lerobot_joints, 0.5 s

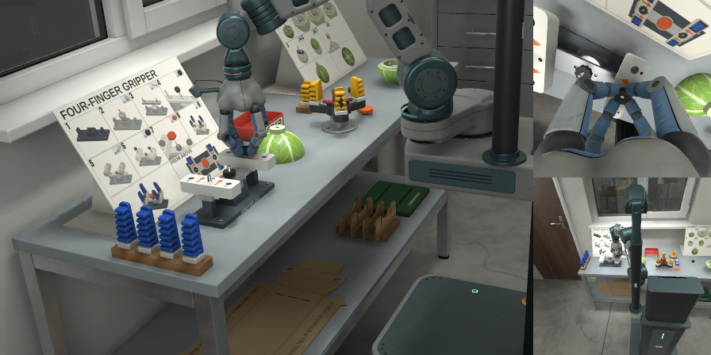R joints -72 43 21 96 -1 64 140, 458 355 108, 0 0 -100, -34 -94 0, 20, tips 0 -20 156, 20 0 157, 0 20 157, -20 0 156. Torso joints 460. Base. Camera -386 1677 706, 47 -79 -40, -87 -48 -9
{"j1.pos": -72.3, "j2.pos": 43.1, "j3.pos": 20.7, "j4.pos": 95.7, "j5.pos": -0.5, "j6.pos": 63.6, "j7.pos": 139.8, "grip.pos": 13, "thumb_x.pos": 0.0, "thumb_y.pos": -19.6, "thumb_z.pos": 156.5, "index_x.pos": 20.3, "index_y.pos": 0.0, "index_z.pos": 156.6, "middle_x.pos": 0.0, "middle_y.pos": 19.7, "middle_z.pos": 157.1, "ring_x.pos": -19.5, "ring_y.pos": 0.0, "ring_z.pos": 156.3, "t1.pos": 460.3, "forward.pos": 0.0, "left.pos": 0.0, "turn_left.pos": 0.0}

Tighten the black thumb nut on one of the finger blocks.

{"j1.pos": -72.5, "j2.pos": 43.2, "j3.pos": 20.7, "j4.pos": 95.6, "j5.pos": -0.5, "j6.pos": 63.7, "j7.pos": 142.2, "grip.pos": 20, "thumb_x.pos": 0.0, "thumb_y.pos": -24.8, "thumb_z.pos": 156.7, "index_x.pos": 25.4, "index_y.pos": 0.0, "index_z.pos": 156.8, "middle_x.pos": 0.0, "middle_y.pos": 26.1, "middle_z.pos": 157.5, "ring_x.pos": -24.8, "ring_y.pos": 0.0, "ring_z.pos": 156.6, "t1.pos": 460.4, "forward.pos": 0.2, "left.pos": 0.0, "turn_left.pos": 0.0}
